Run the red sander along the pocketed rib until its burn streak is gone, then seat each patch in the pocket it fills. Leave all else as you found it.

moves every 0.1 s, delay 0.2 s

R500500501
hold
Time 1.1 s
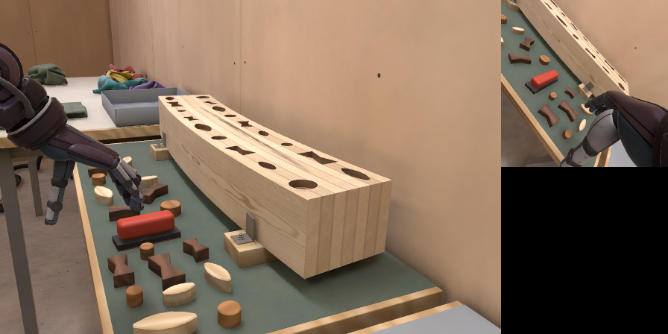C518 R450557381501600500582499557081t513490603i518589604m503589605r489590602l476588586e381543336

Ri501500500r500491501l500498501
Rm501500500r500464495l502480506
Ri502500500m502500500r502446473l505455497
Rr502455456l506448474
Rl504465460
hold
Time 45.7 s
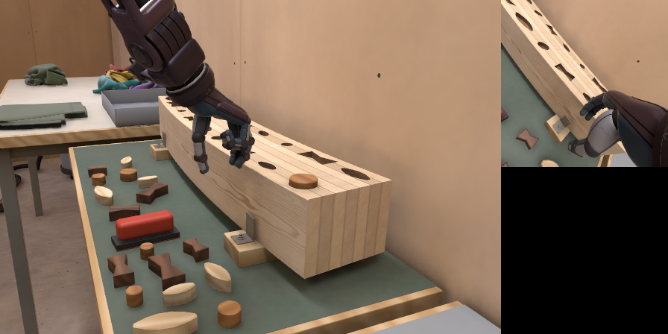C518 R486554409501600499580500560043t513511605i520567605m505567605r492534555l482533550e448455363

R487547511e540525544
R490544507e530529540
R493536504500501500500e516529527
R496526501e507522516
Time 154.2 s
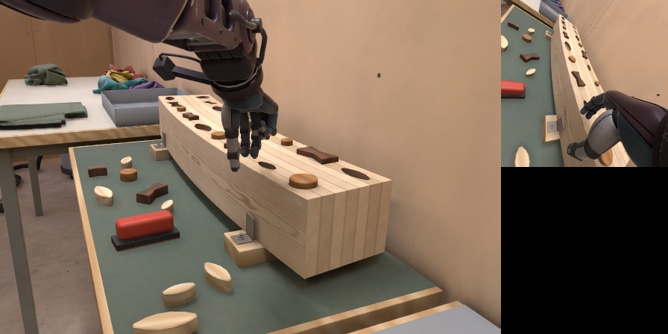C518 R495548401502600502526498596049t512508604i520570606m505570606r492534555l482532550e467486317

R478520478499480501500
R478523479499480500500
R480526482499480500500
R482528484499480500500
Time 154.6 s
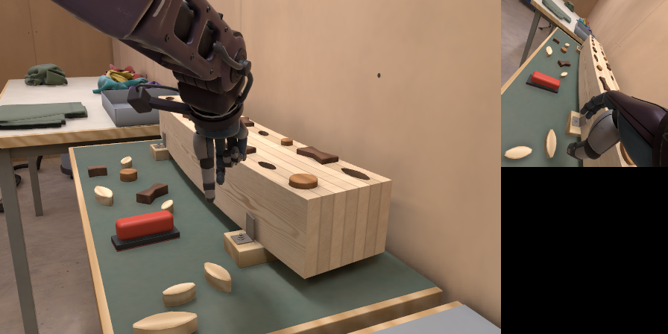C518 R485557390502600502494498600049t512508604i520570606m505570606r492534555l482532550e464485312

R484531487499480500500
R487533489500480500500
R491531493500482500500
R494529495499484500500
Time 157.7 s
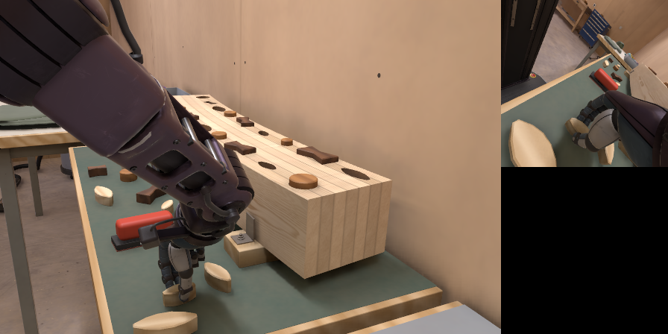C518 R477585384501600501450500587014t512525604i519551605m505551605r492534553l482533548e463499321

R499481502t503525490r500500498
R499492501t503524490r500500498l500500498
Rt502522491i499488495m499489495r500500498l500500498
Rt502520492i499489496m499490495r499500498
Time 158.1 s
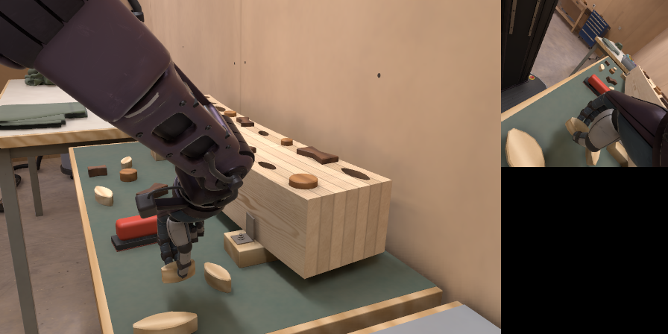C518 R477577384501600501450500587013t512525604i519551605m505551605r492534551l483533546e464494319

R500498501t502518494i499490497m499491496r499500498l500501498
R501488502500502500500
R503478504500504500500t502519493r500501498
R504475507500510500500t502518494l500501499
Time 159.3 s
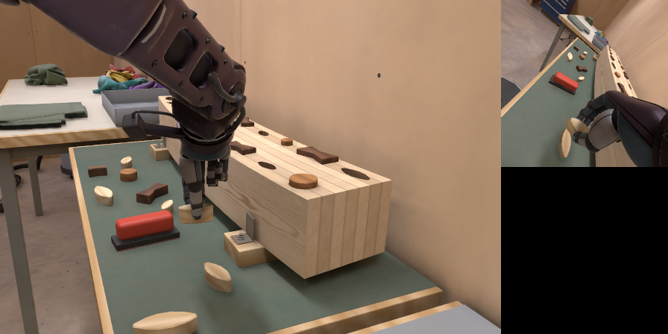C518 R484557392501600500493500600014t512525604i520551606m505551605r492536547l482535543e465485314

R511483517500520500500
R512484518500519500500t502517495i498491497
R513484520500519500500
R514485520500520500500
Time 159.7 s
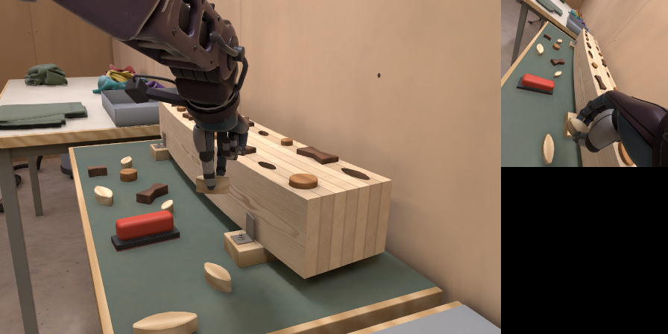C518 R489550398501600500521499598014t512525604i520551606m505551605r492536547l482535543e466486316

R514486520500520500500t501516495m500493497
R514488520500520500500t501515495e508508518
R514489521500520500500i499492497
R515491522500520500500
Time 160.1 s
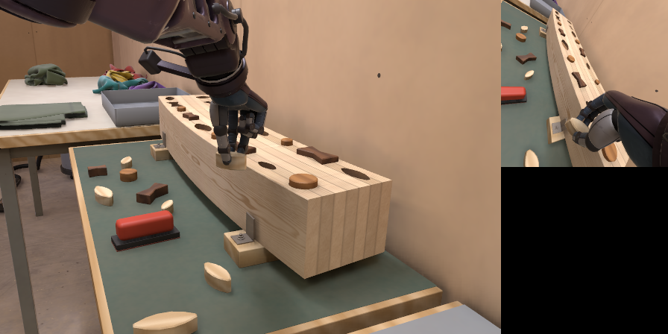C518 R495544406501600500547500588014t512525604i520551606m506551605r492536547l482535543e469490322

R516494521500520499500t502516495m499493497
R516498521499519499500t502517495i498491497m499492497
R514503520499519500500t502518494
R511509517500517500500
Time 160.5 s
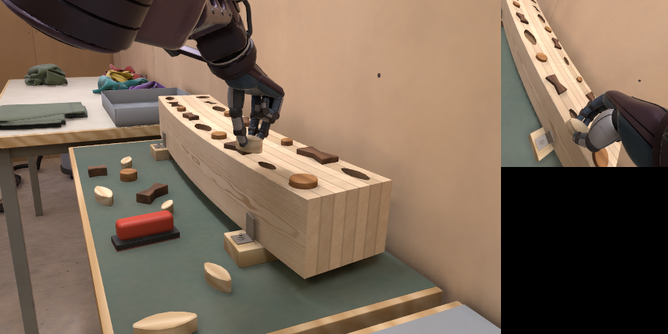C518 R503541415501600500573500568014t512525604i521551605m505551605r492536547l482535543e473495334

R507513512500514499500t503518494m499491496
R503515507500510499500
R501514503500506499500
R500509501
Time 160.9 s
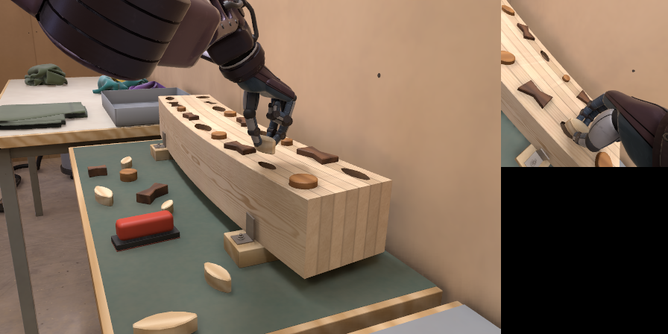C518 R506545420501600499585500553014t512525604i520551606m505551605r492536547l482535543e472501342

R499505500
hold
R499500501
hold
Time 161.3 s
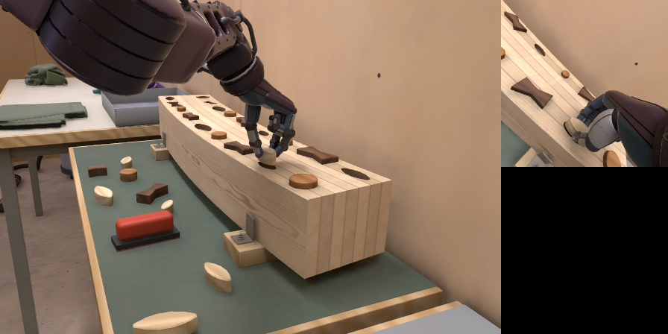C518 R507549420501600500587499549014t513525604i520551606m505551605r492536547l482535543e472502343

hold
R500501500501500500500
R500502500502501500500
R500504501
R500506501
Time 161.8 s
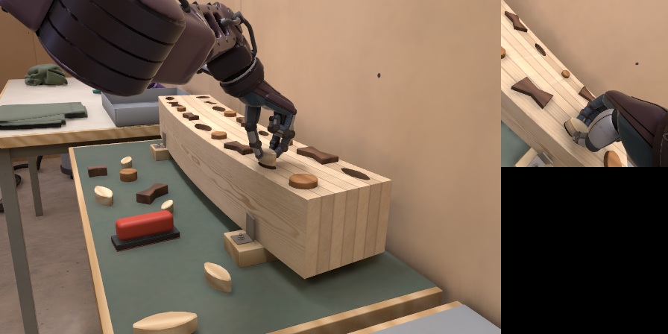C518 R507549420501600500587499549014t513525604i520551606m505551605r492536547l482535543e471502343

R499507501
R499508500t501518494m500493497
R499507501t501519493i498490496
hold
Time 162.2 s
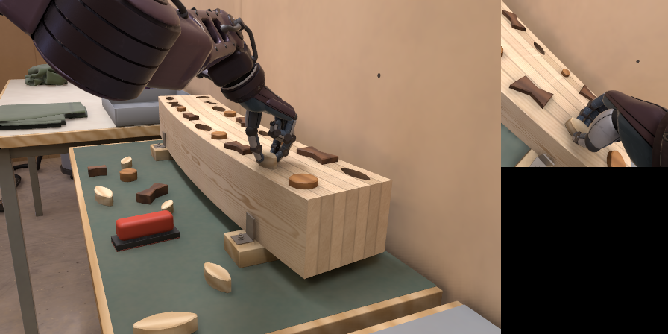C518 R507551420501600501587498549014t513525604i520551606m505551605r492536547l482535543e470504343

Rt501518494
Rt502519493m500492496
Rt502515495i499492497m500493497
Rt500505499i500497499m500498499
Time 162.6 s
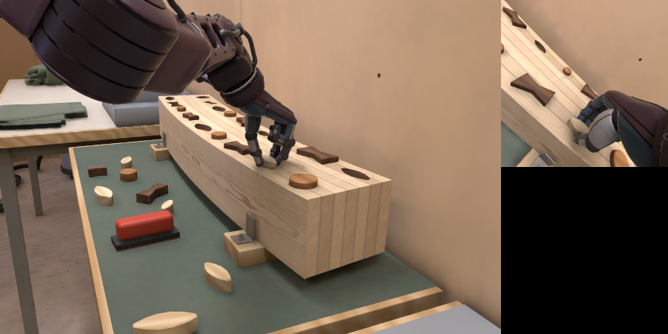C518 R507552420501600501587498549014t512525604i520551605m505551605r492536547l482535543e470504343

Rt500499500i500501500m500501500
R499500501t500497500i500503500m500503500
R499498501t500495500i500505500m500505500
R499495501t500483500i501519500m500519500r500500501l500498502
R499490500t500481500i500521500m500520500r500498505l500499502
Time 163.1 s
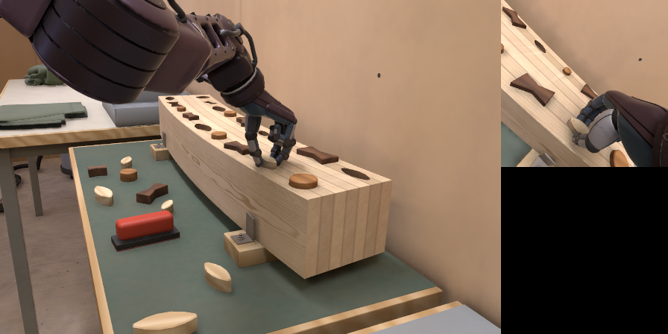C518 R507552420501600501587499549018t512523604i520553605m505553605r492536547l482535543e470504343

R498481498t501486500i499515500m500515500r500499504l500499504e506490495
R495473493500499500500t501495500l500499502e507486489
R486473481499498500500r500500502l501498503e502486476
R477481469499497500500l501499503e494488464
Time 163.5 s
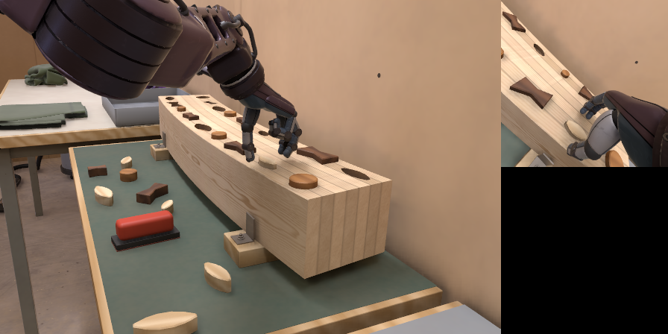C518 R507546420501600501587498549055t512505604i520573606m505572605r492534551l481534546e472500341

R471500462499496500500r500500502l501500503e486491458
R471519461499495500500r500500502
R474535466499495500500
R479544472500495501500r500500502l500500501
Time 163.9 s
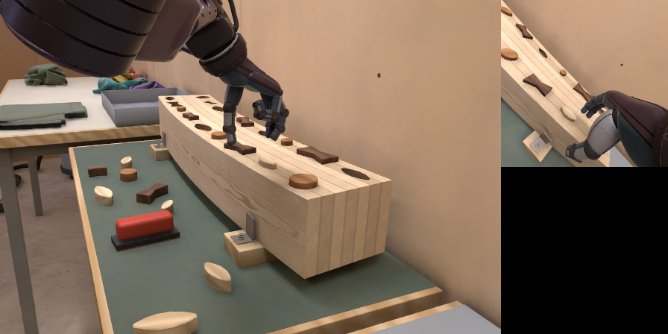C518 R498542407502600501585498553055t513506604i519573606m505573605r492534553l482533549e467497326

R485549479500496501500
R490553484499496500500
R493551490499496500500
R495546495500496500500
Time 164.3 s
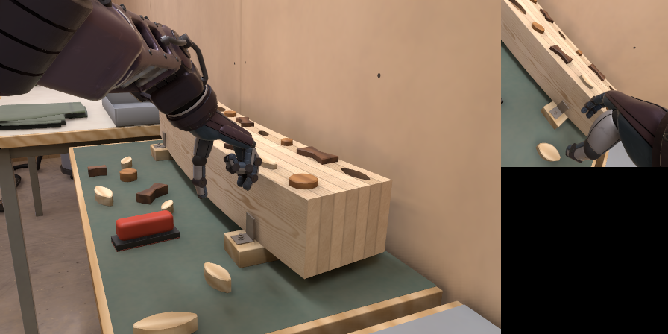C518 R490561396501600500581499559055t513506604i519573606m505573605r492534555l482533550e459501318

R497536497e495512507
R498525499500499500500
R500513500
R499506501
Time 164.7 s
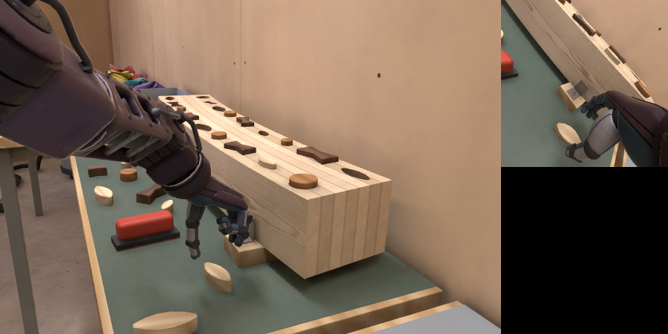C518 R488578393501600500578499562055t513506604i519573606m505573605r492534555l482533550e456506321

hold
hold
hold
R500509501t500512500i500489500m500488500
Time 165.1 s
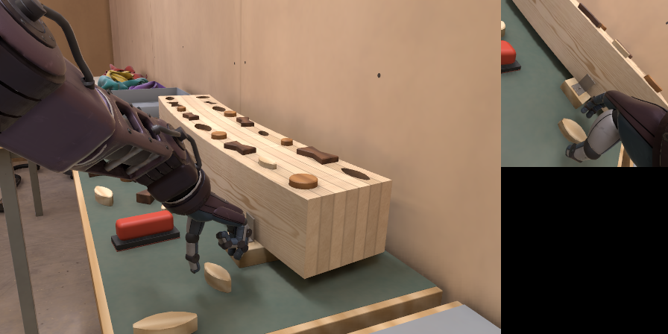C518 R488581393501600500578500562055t513506604i519573606m505573605r492534555l482533550e455507321

R500517501
R500516501t500512500i500489500m500488500
R500509501t500510500i500488500m500489500
Rt500508500i500494500m500495500
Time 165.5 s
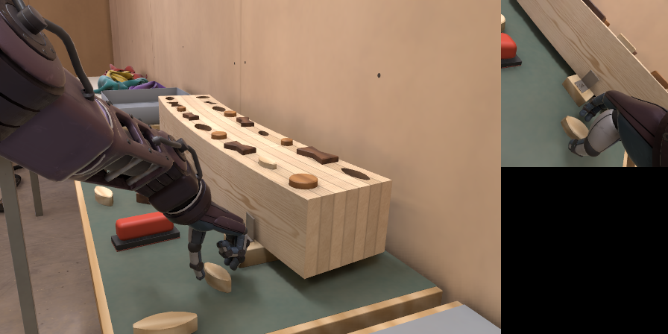C518 R488586393500600500578500562033t513516605i519563606m505562605r492534555l482533550e454509323

Rt500503500i500494500m500495500
R499500500i500498499m500498499
R499499500t501512497i499492498m500493497r500500499l500500499
R500495500t502524491i499487496m500488495r500500497l500500498
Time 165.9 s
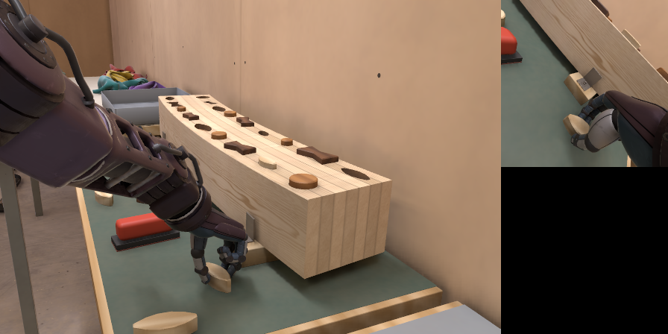C518 R488587393501600500578500562023t513521605i520556606m505556606r492534555l482533550e454509323

R500488501t503532486i498484494m500485493
R500479501t503530487l501500498
R500474501i498483494r500500498l501500498
R500481501t502527489i498484495m499486494r500500498
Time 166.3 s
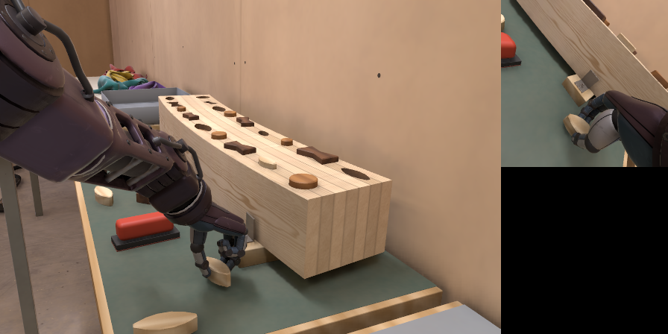C518 R488582393501600500578500562019t513523604i520555605m506555605r492534553l482533548e455507322

Rt502525490i498486495m498487495r500500498l500500498
Rt502521492i497488496m498489496r500500498l500500498
R499500501t502517495i498491497m499491497r500500498
R499498501t502513497i499493498m500493498r500500498l500500498
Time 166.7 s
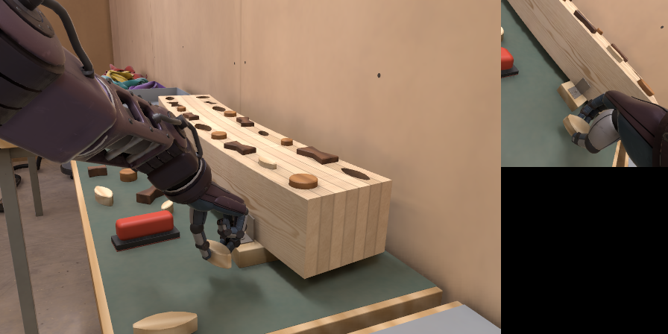C518 R489577393501600500578500562019t513523604i520554605m505555605r492534550l482533546e456505320

R500488501t501512497m500494498r500500498
R501475501500501500500t501512497i499494498m500495498l500501498
R504463502500502500500t501512497r499501499
R508456504500503500500t501515496i499493498m500494498e513480494
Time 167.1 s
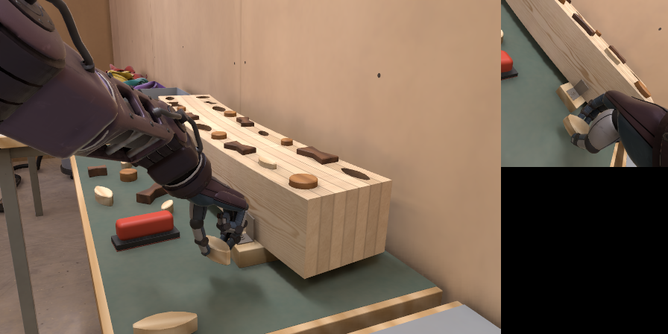C518 R489572393501600500579500562020t513522604i520554605m505554605r492534548l482533544e457503319

R513453506499504500500t501518494i499491497m500492497l500501500
R519454508499504500500t502521493i499489497m499491496r500501499
R527457511500504500500m499490496l500501500
R534464513500503500500t502522493r500501499
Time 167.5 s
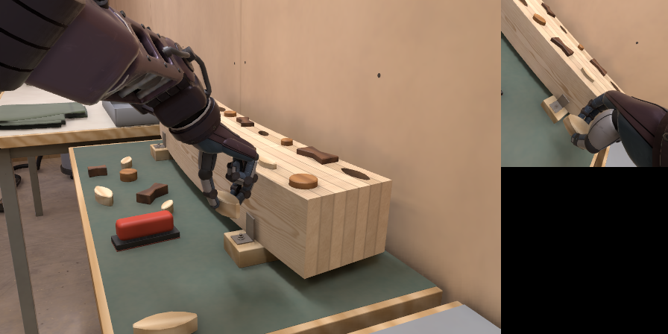C518 R494554395501600499582500558020t513522604i520554605m505555605r491535548l482535543e462496318

R541472516500504500500
R544480517500504500500t501520493
R546489518500504500500t501519494m500491497
R547497519500504499500t501518494i498490497m500492497e517498531
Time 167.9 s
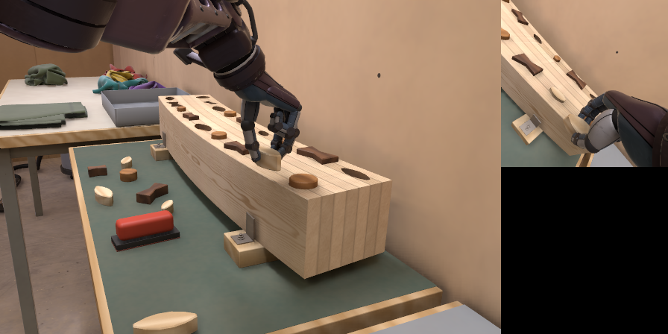C518 R513541402500600500585500552019t513522604i520554605m505554605r491536547l482535543e470492325

R546504518500504499500t501517495
R545508516500504499500t501516495i499491497
R538511514500503499500
R529513511500503499500m500493497
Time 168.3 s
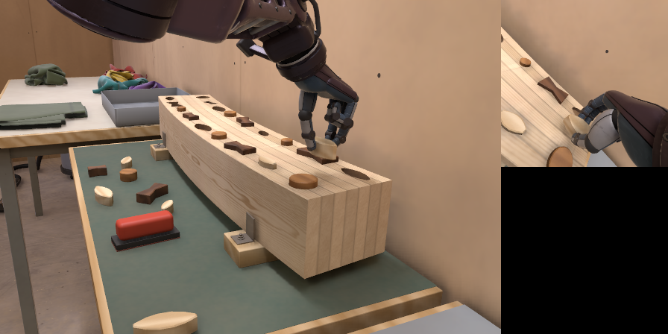C518 R530542408500600500588500548020t513522604i520554605m505555605r491536547l482535543e477492339

R518514507
R509512504
R502508502
R499504500
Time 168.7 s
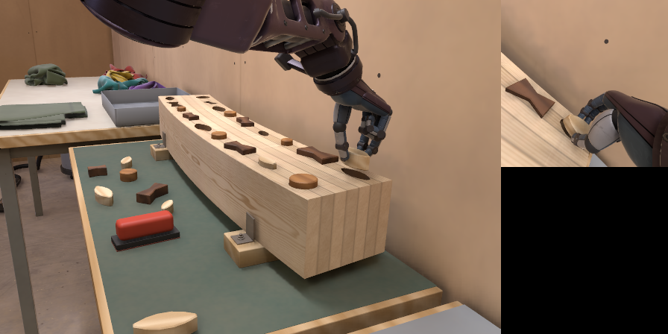C518 R539548411500600500589500546020t513522604i521554605m505555605r491536547l482535543e478494348

R499501500t502518494m500492497
hold
hold
hold
Rt501519494i498490497m499491497
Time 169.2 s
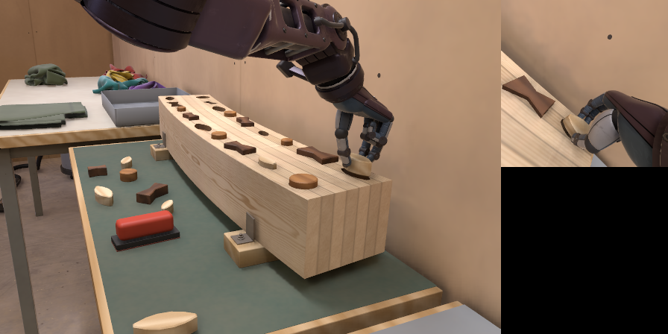C518 R540549411501600500589500546019t513522604i521554605m506555605r491536547l482535543e478494348

hold
R498499500t502519494
hold
Rt502518495m500492497
hold
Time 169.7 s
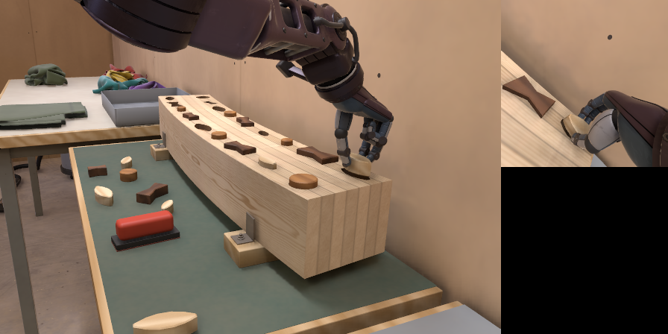C518 R540549411501600500589500546019t514522604i520554605m505554605r491536547l482535543e478494348

hold
R499501501499498500500t501517495i498491497
R499503501499496499500t501516495m500493497
R499505501
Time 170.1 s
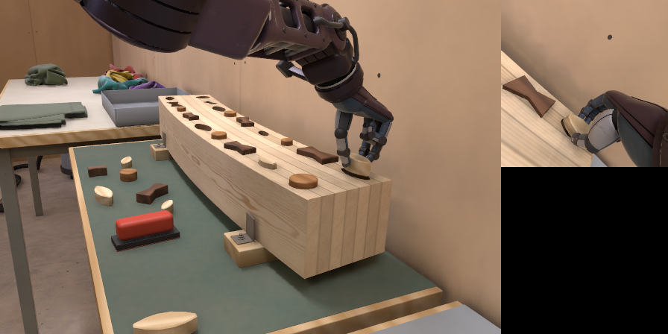C518 R540549411501600499588500547020t514522604i520554605m505554605r491536547l482535543e478494348

R498506500500498500500t501517495
R498506501t501518494m500492497
R498506501t501520494i499490497
R499505500t501521493i499489497m499491497
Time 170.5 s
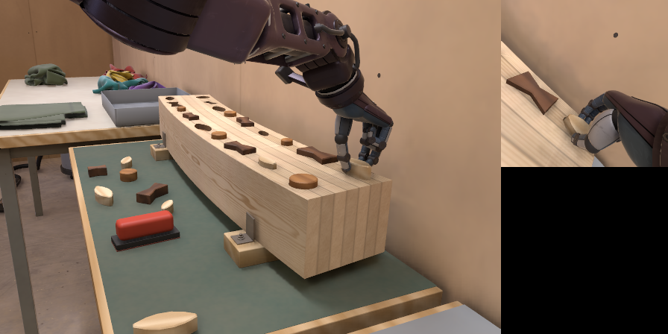C518 R540552411501600499587500550020t514522604i519554605m506554605r491536547l482535543e478495349

Rt502522493
hold
Rt501521493
Rt501515496i499492498m500493498
R499502499t500505499i500497499m500498499
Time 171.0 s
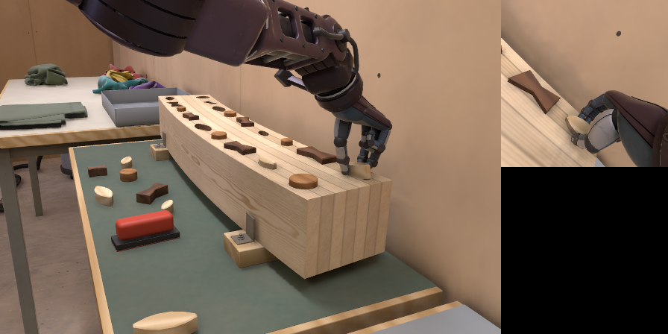C518 R540552411501600499587499550019t514522604i520554605m505554605r491536547l482535543e478495349

R499501499t500499500i500501500m500501500
R499499499t500497500i500503500m500503500
R499496500t500495500i500505500m500505500
R499491500t499491500i500510500m500510500r500500503l501498502
R498485500t499494500m500508500r500499503l500499502
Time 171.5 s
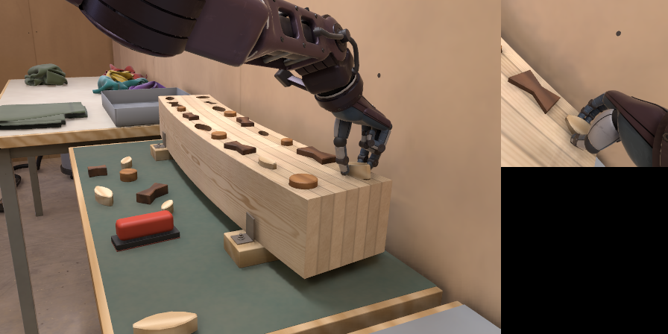C518 R540552411501600499587500550024t514520604i520557606m505557605r491536547l482535543e478495349

R496484497i500505500m500505500r500498506l500498505
R494487492m500501500r500499503l500499504
R490492486r500500503l500500502
R488498483r500500502l501500501
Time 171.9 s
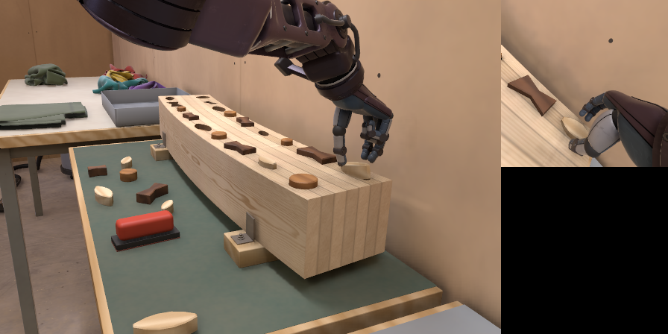C518 R539547410501600499587500550039t513514604i520565606m505565605r492534551l482533546e478493345

R491505489t500501500l501500501
R495510497r500500502l501499502e498501497
R498512502
R499510502r500500501l500500501
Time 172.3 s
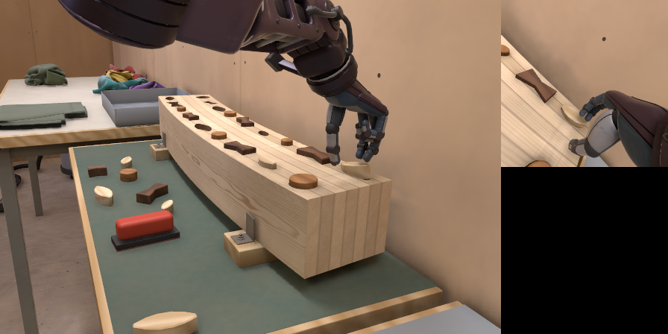C518 R535547404501600499587499550039t513514604i520565606m505565605r492534554l482533549e476493340

R499506501
hold
R499503500500500501500
hold
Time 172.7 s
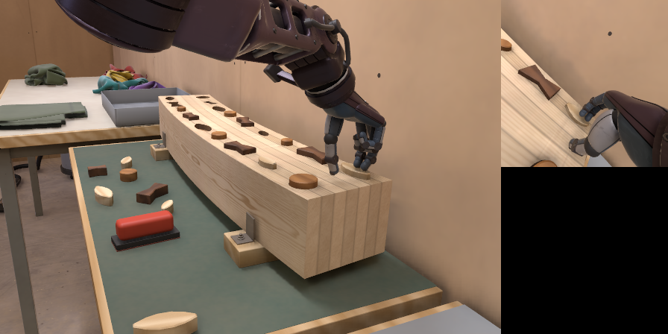C518 R535550405502600499587499550038t513514604i520565605m505565605r492534555l482533550e476494341

hold
R492493496499499500500t500494500i500506500m500506500
R485484491499496500500t500488500i500514500m500514500
R475481484500490500500i500512500m500512500
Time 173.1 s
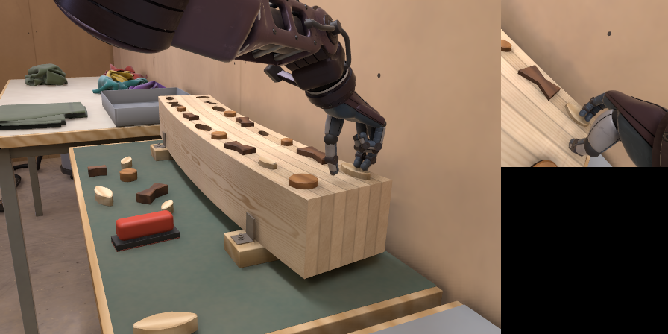C518 R535550405501600500587499550038t513514604i520565605m505565605r492534555l482533550e476494339

R466486479500484500500i500506500m500506500
R461491475500481501500
R461496474500480501500
R462499475500480501500
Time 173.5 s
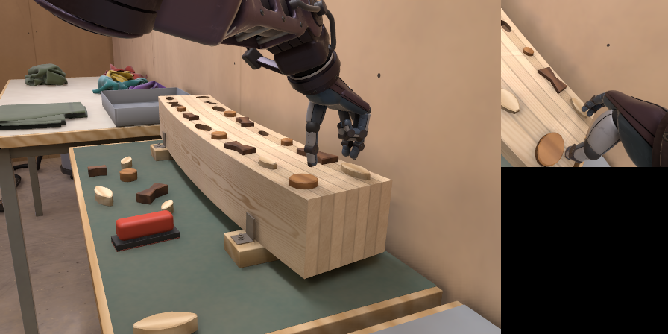C518 R524543398502600500577499563061t513503604i520577606m505577605r492534555l482533550e471489324

R462502474500479501500
R462505474500479500500
R461509474500480500500
R461512476500480501500
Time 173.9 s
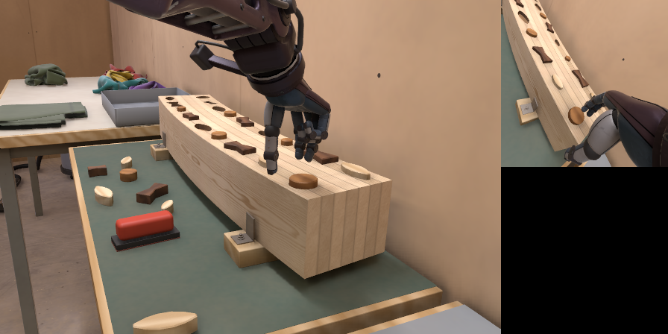C518 R509543387501600500556499583062t513502604i520576606m505576605r492534555l482533550e464482311

R462516477500479501500
R464520478500480501500
R466523479500480500500
R468527481500480500500
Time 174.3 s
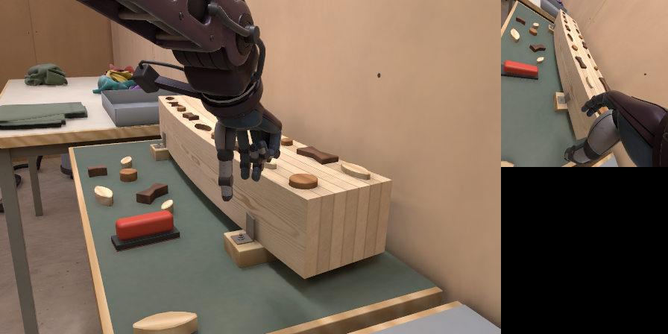C518 R494549378501600500530499595062t513502604i520576606m505576605r492534555l482533550e457477303

R471531482500480500500
R475535484499479500500
R480536487500480500500
R485536491500481500500
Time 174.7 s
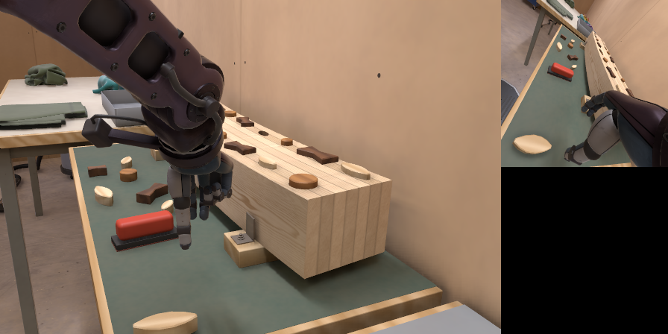C518 R480563369501600501498499600062t513502604i520576606m505576605r492534555l482533550e455479301

R489535495500483500500e504521512
R494528498499488500500
R497522499499493500500
R498513500
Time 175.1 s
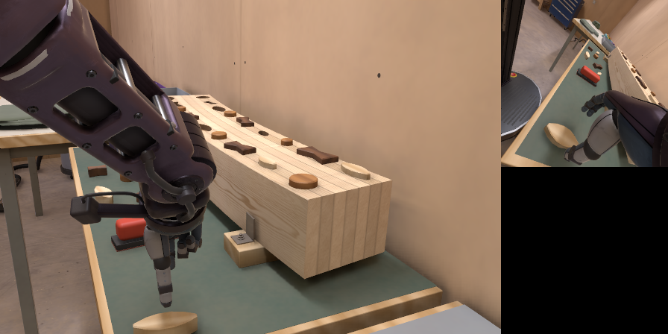C518 R475577366501600501475499597062t513502604i520576606m505576605r492534555l482533550e456487306

R499506500500499500500
R500502501
hold
hold
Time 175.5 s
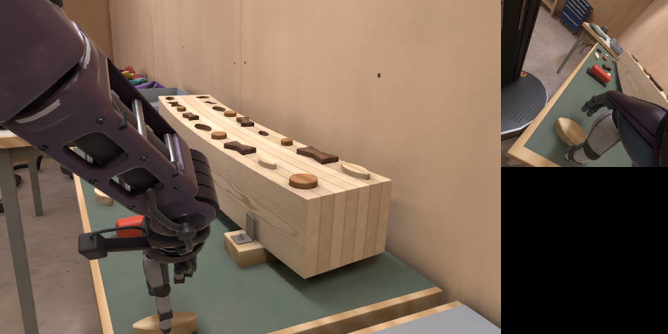C518 R475581366500600501472499596062t513502604i520576606m505576605r492534555l482533550e456490307

hold
hold
hold
R501499501
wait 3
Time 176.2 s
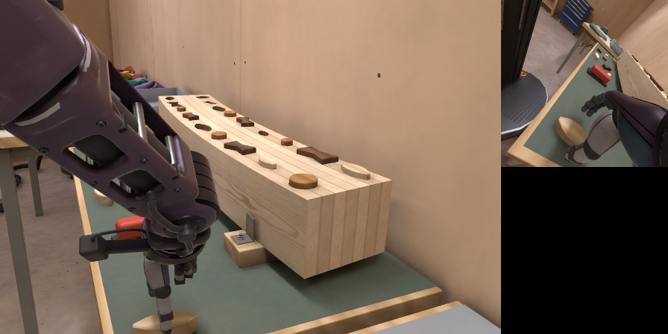C518 R475581366500600501472499596062t513502604i520576606m505576605r492534555l482533550e456490308

R500509501t500512500i500489500m500488500
R500517500
R500516501t500512500i500490500m500488500
R499509500t500511500i500488500m500489500
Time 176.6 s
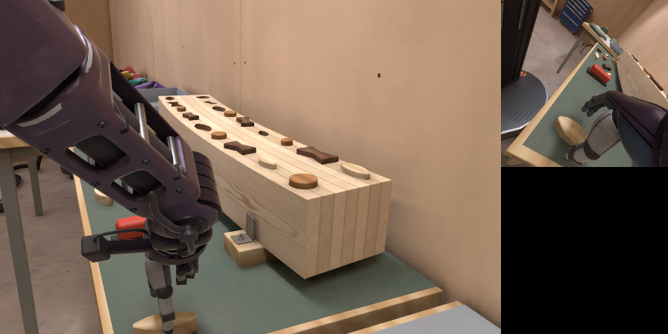C518 R475584366500600501472499596046t513510605i520569606m505568606r492534555l482533550e456493309

R499503501t500509500i500494500m500495500
Rt500503500i500493500m500495500
Rt500499500m500499500
Rt501511497i499492498m500493498r500500499l500500499
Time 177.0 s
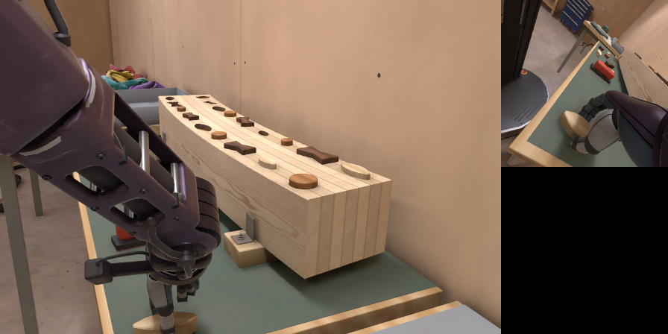C518 R475587366500600501472499596029t513518605i520560606m505560606r492534555l482533550e455495310

R500495500t502524492i498487496m500488495r500500497l500500498
R500488500t503531488i498485495m499485494l501500498
R500479501t503528490m499487495l501501498
R500475502i498485495m499486494r500500498l501501498
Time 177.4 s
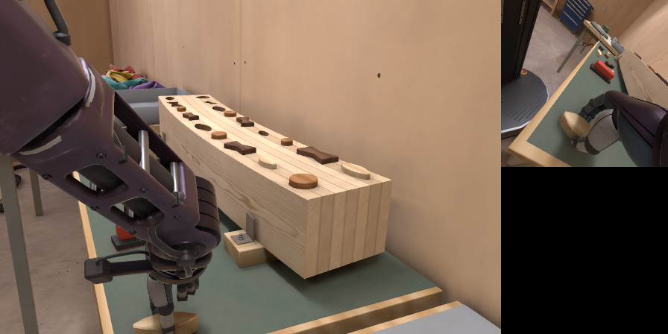C518 R475585366500600501472499596025t513519604i520557605m505557605r492534553l482533549e455493309

R500482501t502525491i499485496m500487495r500500498
Rt502521494i499488497m500489497r500500498l500500498
Rt501516496i499490498m500492498r500500498l500500498
Rt501512497i499493498m500494498r500500498
